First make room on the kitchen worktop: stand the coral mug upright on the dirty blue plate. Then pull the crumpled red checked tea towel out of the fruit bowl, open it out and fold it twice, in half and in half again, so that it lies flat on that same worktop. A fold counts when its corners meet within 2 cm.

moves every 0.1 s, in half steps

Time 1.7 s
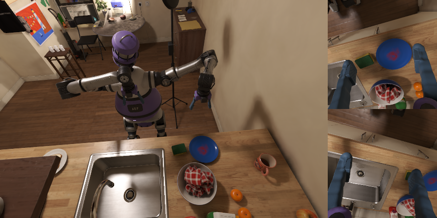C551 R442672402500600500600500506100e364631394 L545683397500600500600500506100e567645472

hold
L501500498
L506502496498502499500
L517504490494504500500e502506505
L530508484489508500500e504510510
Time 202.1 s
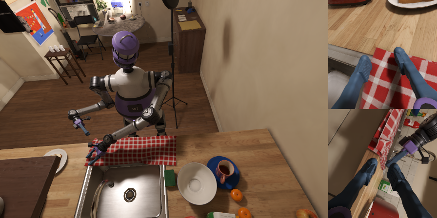C551 R336746392568527432520404481020e350758485 L355747339426547451445500583042e467691390

hold
hold
L500502500
L500504500
L500506500
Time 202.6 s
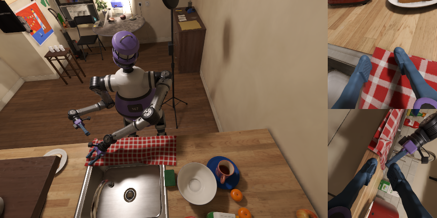C551 R336746392568527432520404481020e350758485 L356747340426547451445500583042e467692390

L500506500
L500504500
hold
hold
L500500500500500500490
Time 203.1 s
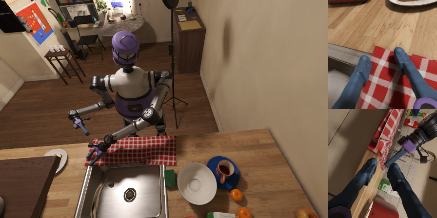C551 R336746392568527432520404481020e350758485 L356748340426547451445500583042e467693391

L500502500500500500490
L500506500500500500490
L500506500500500500490
L500506500500500500490
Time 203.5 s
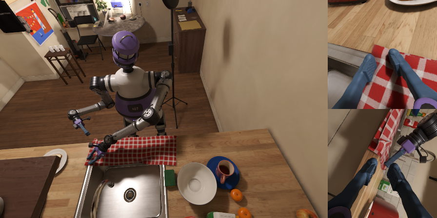C551 R336746392568527432520404481020e350758485 L355748340426547452445499583022e467693391

L501508498500500500490
L501508498500500500490
L501506498501498498493
L503506499501498498494
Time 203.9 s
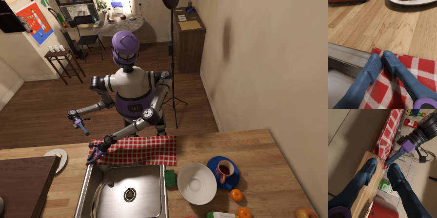C551 R337746392568527432520404481020e351758485 L355749340426547451445500583003e467694391

hold
L500506500
L500508500
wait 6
L500506500
hold
hold
L500508500
hold
hold
hold
L500506500
hold
L500508500
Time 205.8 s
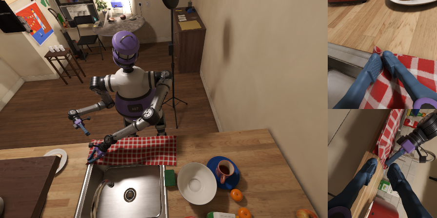C551 R337746392568527432520404481020e350758485 L356749340426547451445500583003e467694391

hold
hold
L500506500
hold
L500508500
hold
hold
L500506500
hold
L500508500
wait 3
L500506500
hold
L500508500
hold
hold
L500506500
hold
L500508500
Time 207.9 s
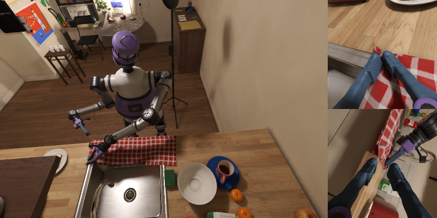C551 R337746392568527432520404481020e350758485 L356749340426547451445500583003e467694391

hold
hold
hold
L500506500
hold
L500508500
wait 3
Re491496505
Re479488520
